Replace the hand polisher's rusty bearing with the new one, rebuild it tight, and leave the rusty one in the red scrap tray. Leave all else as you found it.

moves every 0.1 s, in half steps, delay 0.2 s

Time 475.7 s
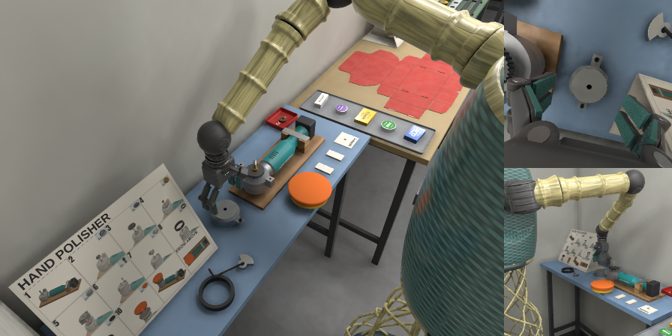C545 R471712433501600500440500420106e549581490

R502518501
R503506499500500500500
R500498500
hold
R500500500
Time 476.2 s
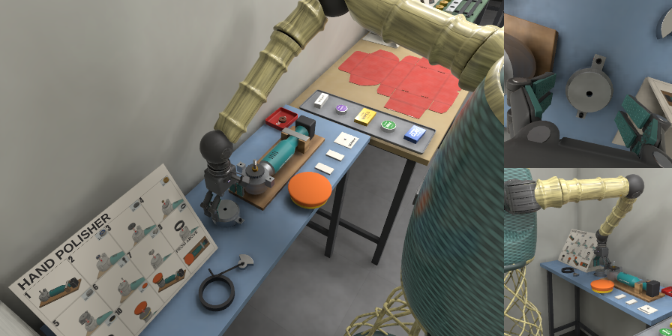C545 R471718433500600500440500420106e548586489

hold
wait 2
R500506500500500500503
R501516498500500500496
R499528497
R499532497500500500497
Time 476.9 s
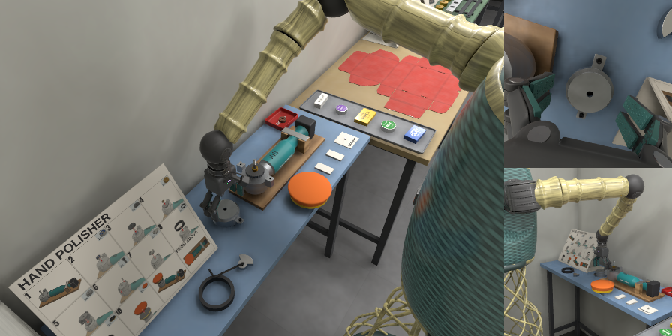C545 R471719434500600500440500420108e547587489

R499528497
R499520497
R499510497
hold
hold
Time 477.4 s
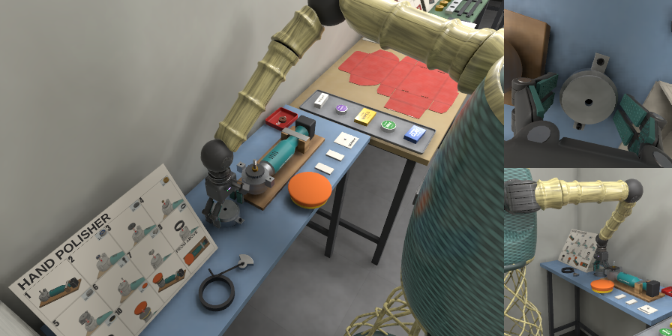C545 R471726433500600500440500420101e545592488

R500500500500500500460
R500500500500500500460
R500500500500500500460
R501500498500500500460
R501498498500500500490
R501498498500500500490
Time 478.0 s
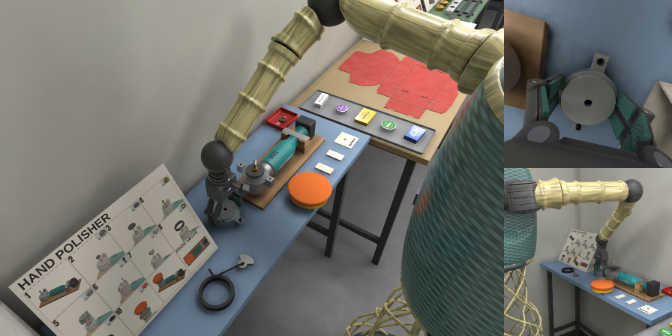C545 R470726433500600500440500420085e545592488

R500498500500500500490
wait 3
R500488500
R500476500
R499464497
R499454497
R501440503
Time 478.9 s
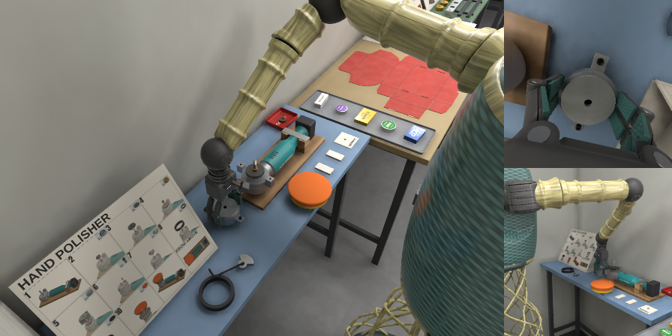C545 R471723433500600500440500420085e546590489

R505428506
R508416507
R506410506
R508410507
R511418512
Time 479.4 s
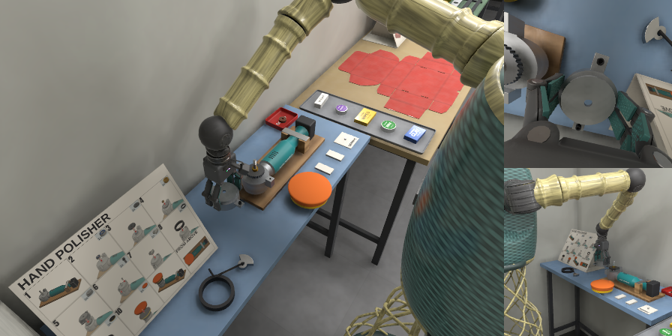C545 R472704434500600500441500420085e551579491

R522442524
R536466540
R547484552
R549488557
R549492557
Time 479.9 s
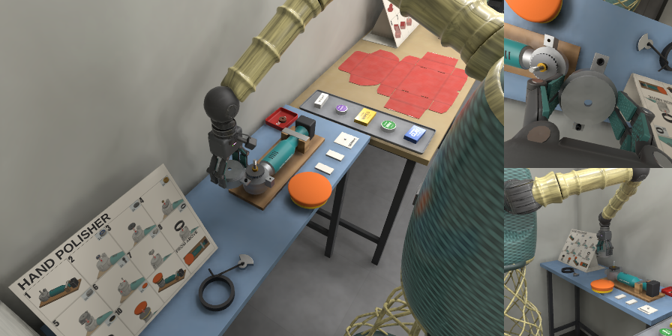C545 R478688441500600500441500420085e562568496

R550494555
R547496552
R544496547
R530504532
R513510512e513512510
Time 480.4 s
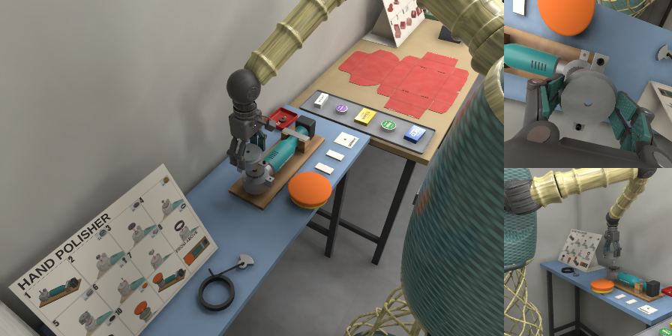C545 R491687456500600499441499420085e579566504

R504510501
R500508500
hold
hold
hold
